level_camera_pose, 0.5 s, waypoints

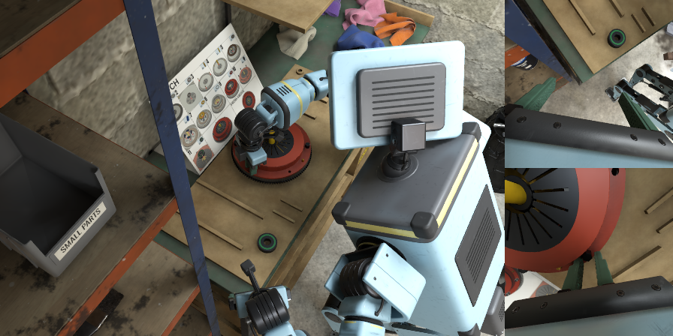R -5 1166 812, 0 100 0, 46 0 -89, 21. L 11 1083 381, -9 88 47, 98 0 19, 110. Base. Camera 1237, 0 82 57, 100 0 0
R499791453500600500546500411021 L503771345491588547598500519110 B500500500

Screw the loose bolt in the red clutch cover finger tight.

R499791452500600500584500446021
